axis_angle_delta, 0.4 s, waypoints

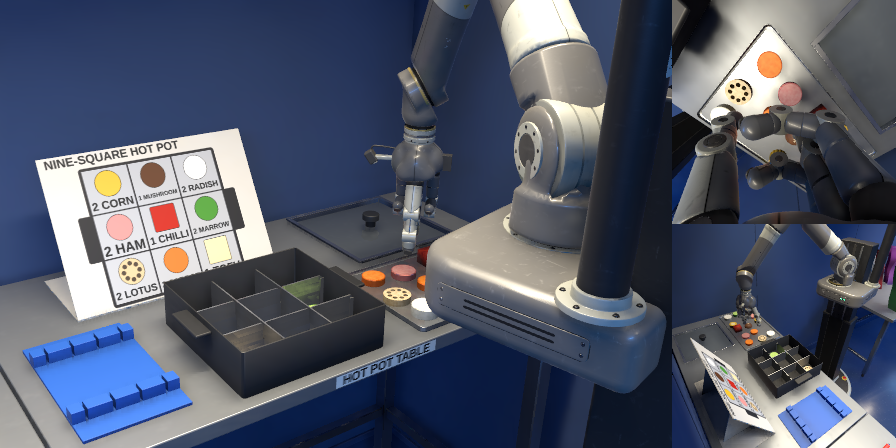R 510 -317 124, 0 -1 -100, 51 -86 1, 67, tips 0 -70 183, 30 -26 120, 0 20 191, -30 -25 120. Base. Camera -329 878 725, 61 -70 -38, -75 -67 3

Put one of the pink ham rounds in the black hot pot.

position: 0.1 -3.0 -3.5; rotation: -0.84 -0.39 -0.37 0.5; gripper: 7.2; thumb: 0.0 -0.5 -0.2; index: 0.0 0.0 0.0; middle: 0.0 0.3 0.0; ring: 0.0 0.0 0.0
